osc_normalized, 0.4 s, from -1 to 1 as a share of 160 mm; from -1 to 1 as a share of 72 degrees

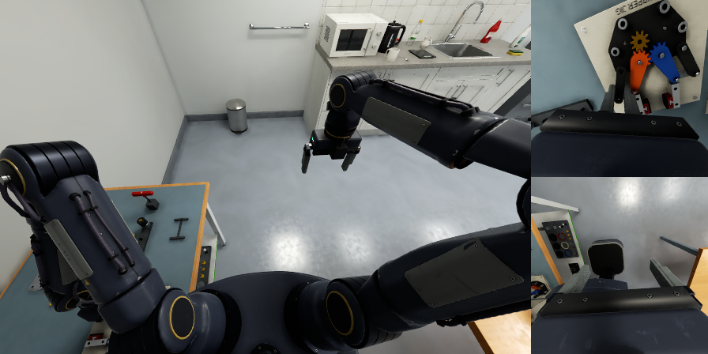R 394 -207 370, 0 0 -100, 0 -100 0, 110. L 153 446 49, 1 1 -100, -91 40 0, 15. Base. Camera 48 -5 775, 62 -5 -78, -8 -100 0

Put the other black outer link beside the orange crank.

[0.000, 0.000, 0.000, 0.000, 0.000, 0.000, -1.00, -0.001, -0.005, -0.087, 0.000, 0.000, 0.000, 1.00, 0.000, 0.000, 0.000]
